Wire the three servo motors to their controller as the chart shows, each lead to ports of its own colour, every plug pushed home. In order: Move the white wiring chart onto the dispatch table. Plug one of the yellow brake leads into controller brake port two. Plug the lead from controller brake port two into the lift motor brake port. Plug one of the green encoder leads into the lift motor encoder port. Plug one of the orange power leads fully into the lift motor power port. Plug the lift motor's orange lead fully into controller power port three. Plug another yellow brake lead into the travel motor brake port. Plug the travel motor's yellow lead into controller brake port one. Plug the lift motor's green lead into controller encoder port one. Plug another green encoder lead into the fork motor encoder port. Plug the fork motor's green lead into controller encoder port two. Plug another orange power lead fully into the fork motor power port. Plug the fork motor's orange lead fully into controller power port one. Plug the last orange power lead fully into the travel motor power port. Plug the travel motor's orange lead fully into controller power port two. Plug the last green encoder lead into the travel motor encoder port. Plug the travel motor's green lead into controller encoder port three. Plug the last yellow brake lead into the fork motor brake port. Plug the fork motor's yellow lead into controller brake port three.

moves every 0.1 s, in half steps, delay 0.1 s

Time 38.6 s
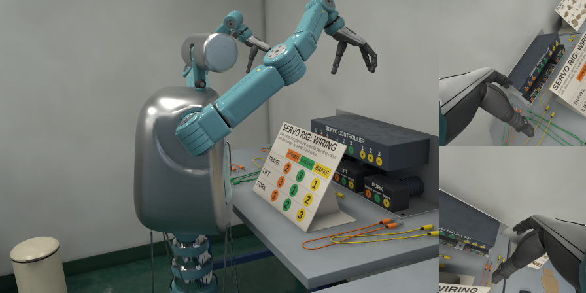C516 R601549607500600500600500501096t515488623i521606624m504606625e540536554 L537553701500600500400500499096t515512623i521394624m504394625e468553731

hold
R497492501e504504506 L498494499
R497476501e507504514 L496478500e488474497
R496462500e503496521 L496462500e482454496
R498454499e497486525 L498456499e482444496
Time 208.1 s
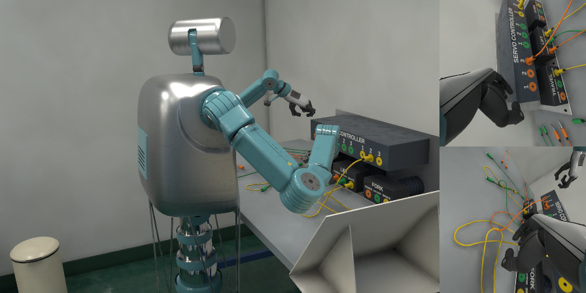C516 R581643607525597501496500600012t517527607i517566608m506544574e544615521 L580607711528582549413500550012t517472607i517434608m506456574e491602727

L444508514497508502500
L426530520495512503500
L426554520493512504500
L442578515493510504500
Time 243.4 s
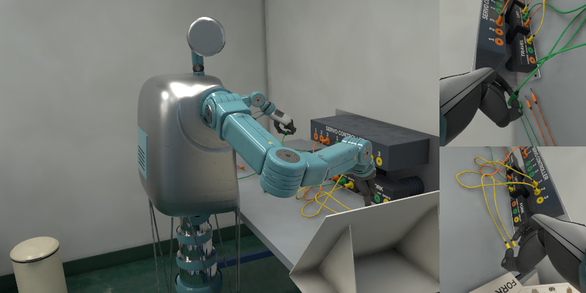C516 R600642556523597490540500592012t517527607i517566608m506544574e528591491 L567634749528587542417500555003t518467606i518442608m507455563e464599737

hold
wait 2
L500502500
hold
hold
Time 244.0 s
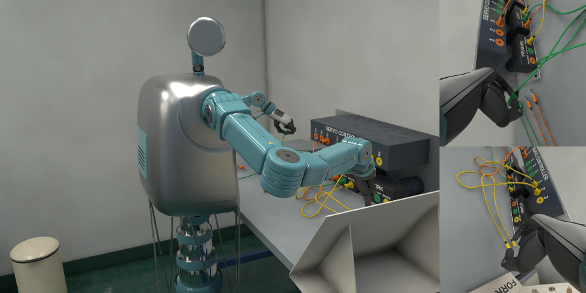C516 R600642556523597490540500592012t517527607i517566608m506544574e528591491 L567634749528587541417500555003t518467606i518442608m507455563e465599737

hold
L500472490500506500500
L504444478500512500500
L508426456500516500500t500493496
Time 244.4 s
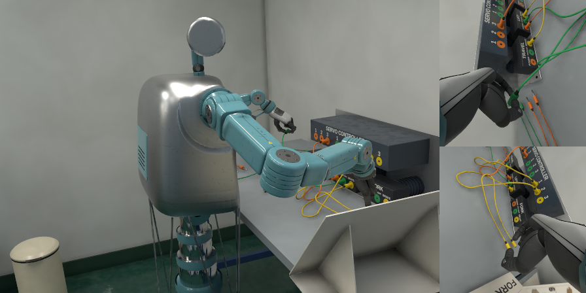C516 R600642556523597490540500592012t517527607i517566608m506544574e528591491 L567630747529587541418500558003t518467606i518442608m507455563e465598737

L511426436500516500500
L513434420500516502500
L515444410500516502500
L515454404500514500500
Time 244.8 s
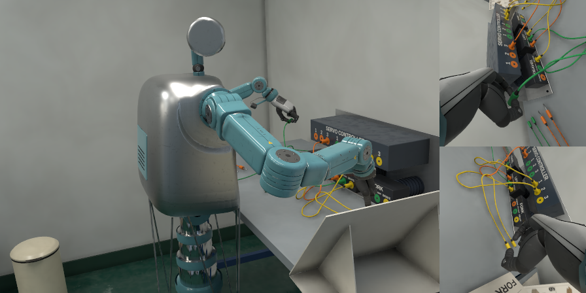C516 R600642556523597490540500592012t517527607i517566608m506544574e528591491 L570616733533587537426500567003t518467606i518442608m507455563e469595738

L515462400498512500500
L515470398498512500500
L513476396500514500500
L513484394500514500500
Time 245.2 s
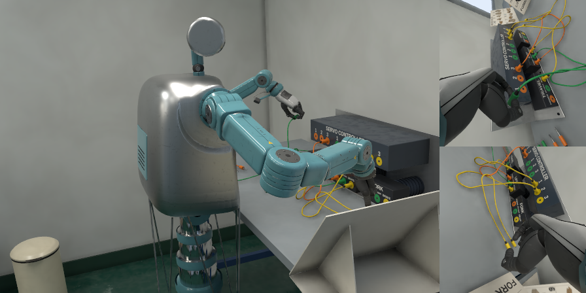C516 R600642556523597490540500592012t517527607i517566608m506544574e528591491 L573608712537587534432500573003t518467606i518442608m507455563e479595736

L511494394498514500500
L511504394498514500500
L509512394500514500500
L507522396500514500500
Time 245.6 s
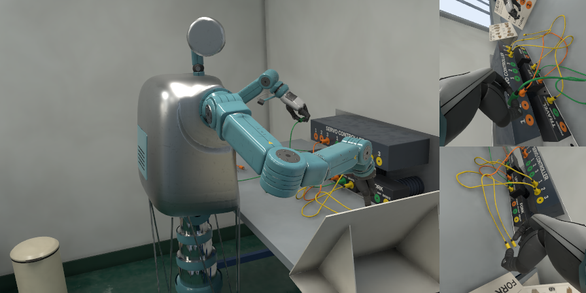C516 R600642556523597490540500592012t517527607i517566608m506544574e528591491 L576608689540587530440500580003t518467606i518442608m507455563e490598730

L507534400500516500500
L507550408500520500500
L511562418498522500500
L528574446498524500500
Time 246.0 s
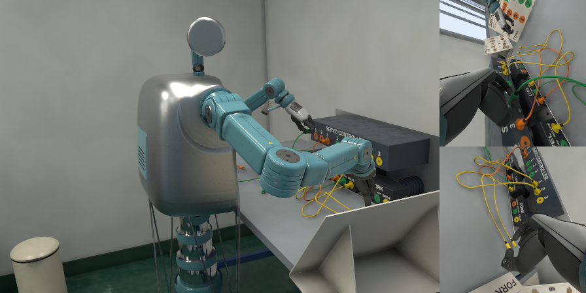C516 R600642556523597490540500592012t517527607i517566608m506544574e528591491 L577616668543587525451499587003t518467606i518442608m507455563e498603721

L544578474500526500500t500492496i502509495
L560556501500522498500t500491496i502510495
L568528519500516498500t500490495i502511494
L564508523
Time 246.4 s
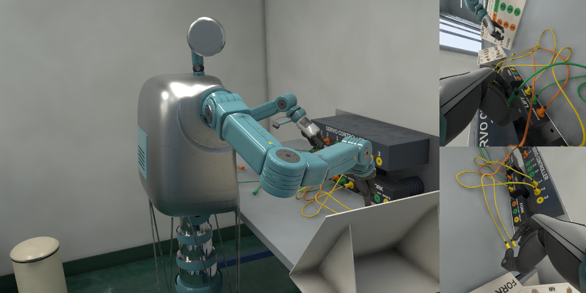C516 R600642556523597490540500592012t517527607i517566608m506544574e528591491 L588629664547587517465500594003t518467606i518442609m507455563e501607715

L550502520
L528498512
L510498504
Lt500493497i502508496
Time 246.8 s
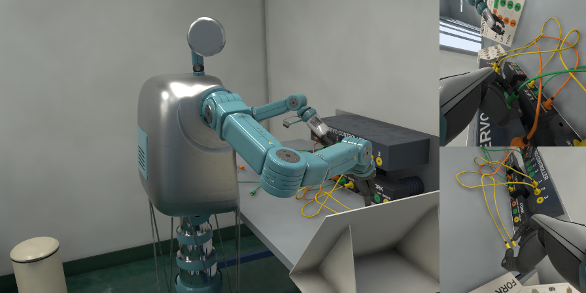C516 R600642556523597490540500592012t517527607i517566608m506544574e528591491 L596630667547587516467500595003t518467606i518442609m507455563e506604712

Lt500496498i501506497
L502500500498500502500
L510500504494502514500
L518498506492502524500
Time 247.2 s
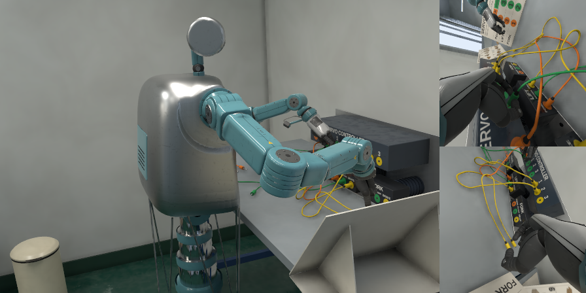C516 R600642556523597490540500592012t517527607i517566608m506544574e528591491 L597630667546588515468500595004t518467606i518442609m507455563e507604712

L522496504494502520500
L522498504496502510500t500495497i501507496
L514500504t500494497i501508496
Lt500493497
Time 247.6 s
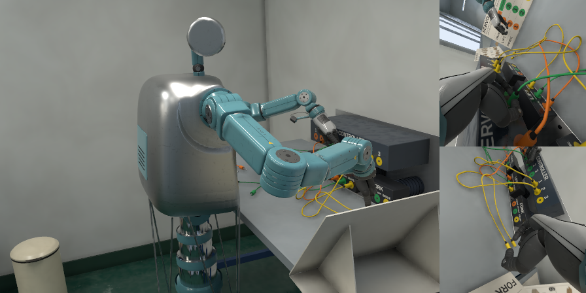C516 R600642556523597490540500592012t517527607i517566608m506544574e528591491 L600630668535593511469500595004t518467606i518442608m507455563e513599708

Lt500492496i502509495
Lt499491496i502510495
Lt499490495i502511494
L504498504t499488494i502512493
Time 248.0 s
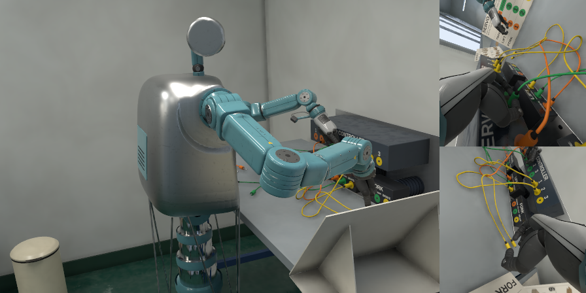C516 R600642556523597490540500592012t517527607i517566608m506544574e528591491 L601630668535593511469500595003t519467606i518442608m507455563e513599707

L508498506502504500500t500484491i503516490
L512498508502508500500i504517489
L516498510500510498500t501483490
L518498510500510498500t500483490
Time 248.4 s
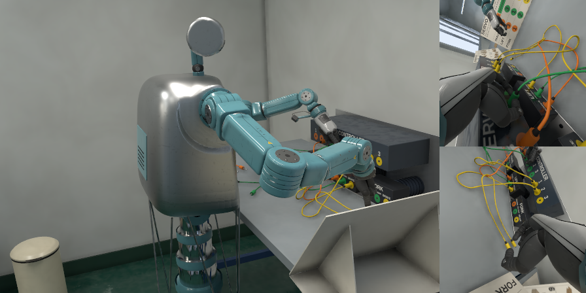C516 R600642556523597490540500592012t517527607i517566608m506544574e528591491 L601630668535593510473500596003t519467606i519442608m507455563e514598707

L516496510500506498500
L512496510
hold
hold
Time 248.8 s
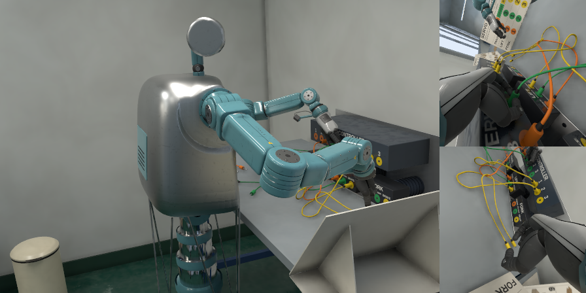C516 R600642556523597490540500592012t517527607i517566608m506544574e528591491 L603630668536593508477500597003t521466606i518442608m507455563e516597706

hold
E502500
E517504
E545511
E579519
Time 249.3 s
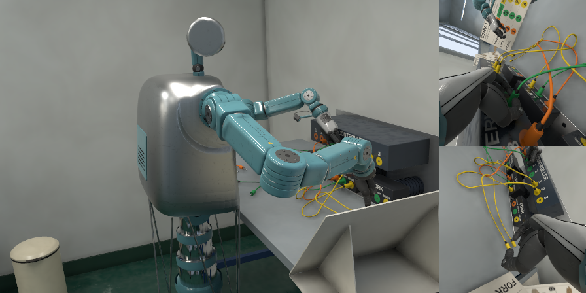C516 R600642556523597490540500592012t517527607i517566608m506544574e528591491 L603630668536593508477500597003t521466606i518442608m507455563e516597706

E609526
Lt497483491 E629531
E635533
E627531
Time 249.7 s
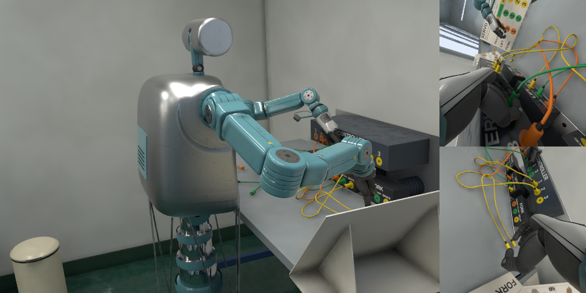C516 R600642556523597490540500592012t517527607i517566608m506544574e528591491 L603630668536593508477500597003t521466606i518442608m507455563e516597706

E604525
E570517
hold
hold
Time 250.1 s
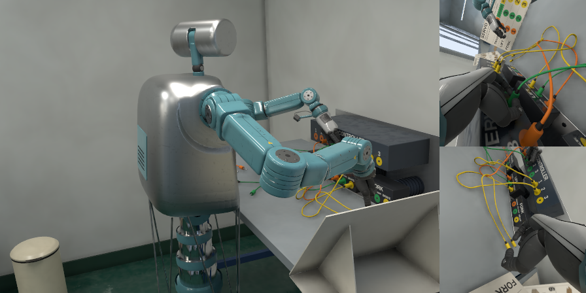C516 R600642556523597490540500592012t517527607i517566608m506544574e528591491 L603630669536593508477500597003t520466606i518442608m507455563e516597706

hold
Li504518488
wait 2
Lt498485491
L504498502t498492496i502509495
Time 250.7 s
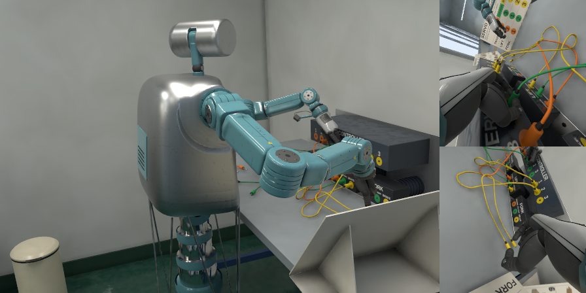C516 R600642556523597490540500592012t517527607i517566608m506544574e528591491 L603630669536593508477500597003t520466606i518442608m507455563e516597706

L501500502t500501500i500501500
L500500500i500499500
Lt500502500i499498500
Lt500502500i500498500
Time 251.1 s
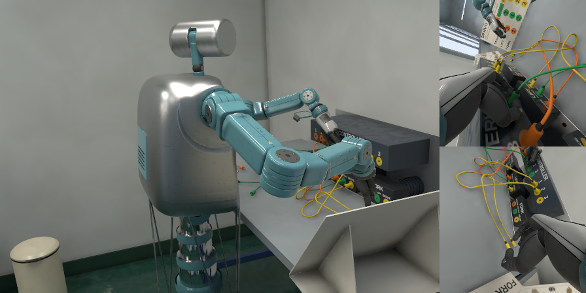C516 R600642556523597490540500592012t517527607i517566608m506544574e528591491 L603630668536593508477500597005t521468607i518441609m507455563e515597706

L497498500t500503500i500497500
L482482496t498506500i499493499m500501505
L463468489t497503500i499495499m500502507
L446468482m500502507
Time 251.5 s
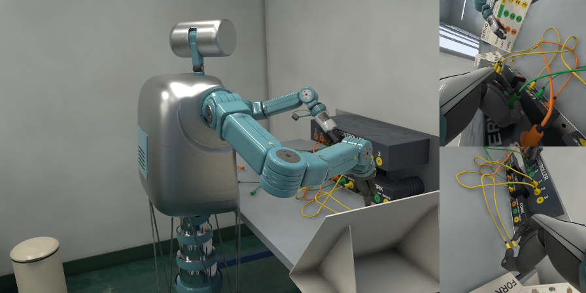C516 R600643556522597490540500592012t517527607i517566608m506544574e528591491 L600627668537593509477500597012t520473606i518435608m507456566e515598707

R500500500 L435478478501498502500m500500506
L421486475501490504500m500499504e461514538
L409492476497482507500m500499503
L403512495496476508500
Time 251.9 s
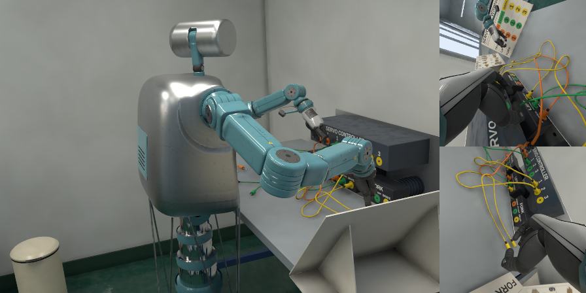C516 R600643556522597490540500592012t517527607i517566608m506544574e528591491 L585623663535593511472500596013t518473607i517434608m507457573e508600714

L406532520497472510500
L418548546497474510500
L430558560496478508500
L440562567496480508500
